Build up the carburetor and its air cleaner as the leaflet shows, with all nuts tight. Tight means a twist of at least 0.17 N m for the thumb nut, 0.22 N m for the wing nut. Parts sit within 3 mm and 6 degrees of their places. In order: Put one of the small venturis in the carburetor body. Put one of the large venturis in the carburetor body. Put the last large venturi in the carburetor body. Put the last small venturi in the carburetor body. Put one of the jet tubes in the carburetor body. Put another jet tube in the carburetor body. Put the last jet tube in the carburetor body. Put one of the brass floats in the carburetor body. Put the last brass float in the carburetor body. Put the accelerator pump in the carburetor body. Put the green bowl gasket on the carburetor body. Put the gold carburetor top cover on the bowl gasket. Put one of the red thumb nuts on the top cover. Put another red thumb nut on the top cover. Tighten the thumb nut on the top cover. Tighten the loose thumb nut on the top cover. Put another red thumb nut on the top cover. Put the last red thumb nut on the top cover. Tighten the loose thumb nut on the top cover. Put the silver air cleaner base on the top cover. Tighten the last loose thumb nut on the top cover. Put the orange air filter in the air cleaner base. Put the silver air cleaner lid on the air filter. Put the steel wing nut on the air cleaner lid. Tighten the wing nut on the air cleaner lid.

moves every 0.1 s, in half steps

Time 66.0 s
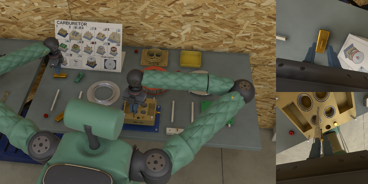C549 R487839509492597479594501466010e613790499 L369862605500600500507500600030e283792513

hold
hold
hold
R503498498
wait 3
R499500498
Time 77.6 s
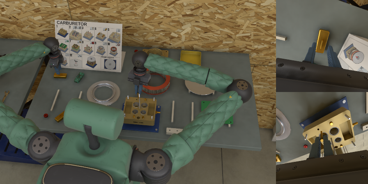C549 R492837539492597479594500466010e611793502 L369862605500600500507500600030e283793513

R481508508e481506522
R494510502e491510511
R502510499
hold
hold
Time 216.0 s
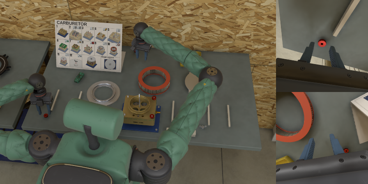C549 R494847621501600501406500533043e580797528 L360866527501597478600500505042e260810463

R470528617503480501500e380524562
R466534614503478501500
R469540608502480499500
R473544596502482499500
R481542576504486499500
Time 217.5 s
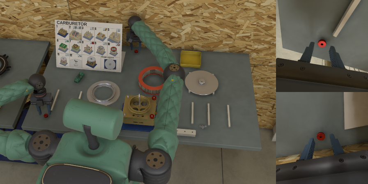C549 R484866661500600502400500508043e539808544 L360867527501598478600500505042e260810463

L501510497
L501510497
L501508497
L499508498
L499508498
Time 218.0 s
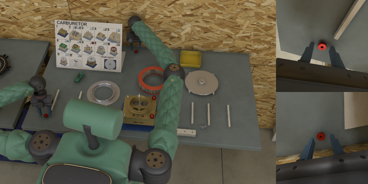C549 R484866661500600502400500508043e539808544 L360870527501597478600500505042e260810463

L502506499
L502502499
hold
L501498497
L502498496500500500460
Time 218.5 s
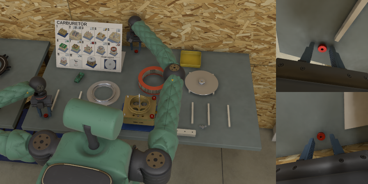C549 R484866661500600502400500508043e539808544 L360872527501597478600500505042e260810463

L502496496500500500460
L502496499500500500460
L502496499500500500490
L502498499500500500490
L501496497501500502490
L501496497
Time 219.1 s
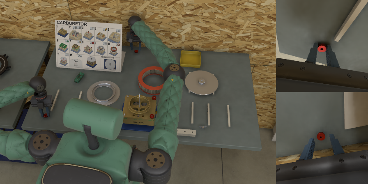C549 R484866661500600502400500508043e539808544 L360872527501597478600500505023e260810463

hold
hold
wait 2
L506482498
L514466500
L536448503
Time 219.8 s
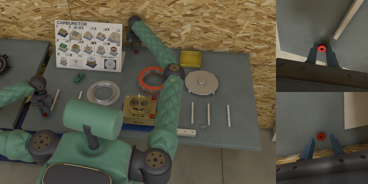C549 R484866661500600502400500508043e539808544 L361869528501598478600500505023e260810464

L558436504
L580424509
L597420512499498498500
L613428513499494498500e553458633
L623442514500488500500
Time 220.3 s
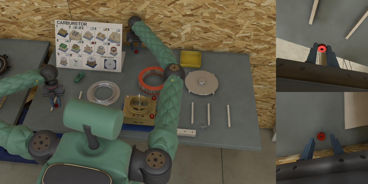C549 R484866661500600502400500508043e539808544 L382851530501598478600500507023e268803489

L628458515500486500500
L625476514499486498500
L630480518501486497500e588464627
L633478522501486497500e596460621
L632478524502484499500e604464615
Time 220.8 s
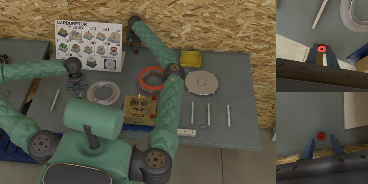C549 R484866661500600502400500508043e539808544 L415844535504597478598500519023e291791523

L631482523502484499500e609476608
L629486519501486497500e610476595
L629488517501486497500
L629490517502486499500
L627490516502486499500e617488573
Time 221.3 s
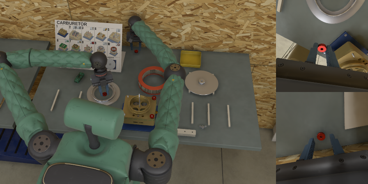C549 R484866661500600502400500508043e539808544 L449840540506598479595500532023e321783547

L615490514499486498500e605490559
L600490512501488497500e591490545
L576494509502492499500
L555496506502494499500
L531504503
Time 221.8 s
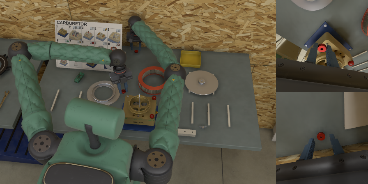C549 R484866661500600502400500508043e539808544 L472839543508598480592500540023e343779558

L512510499
hold
hold
L503498498
hold
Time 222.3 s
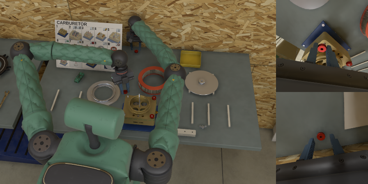C549 R484866661500600502400500508043e539808544 L474840543509598480591500540023e344780559

hold
hold
L501498497
hold
L501498497
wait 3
R502498496 L503498498
R503500493 L507500496
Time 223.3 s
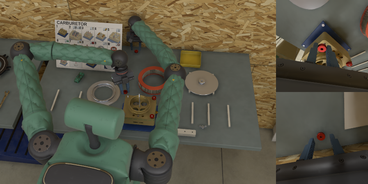C549 R484866661500600502400500508043e539808544 L474841543509598480591500540023e344780559

R503502493500498500500 L511502495
R504504495 L510502493
R504504495e473506506 L510502493
R503502493e476506504 L508502494
R503500493 L510502493
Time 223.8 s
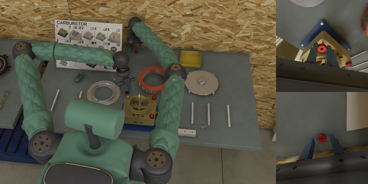C549 R484868660500600502400500507043e541807544 L476842542509598480592500540023e346780560

R501504494 L510502493500498500500
R502504496 L508502494
R501504497 L505504497
R502502499 L502506499
R501500497 L502508499
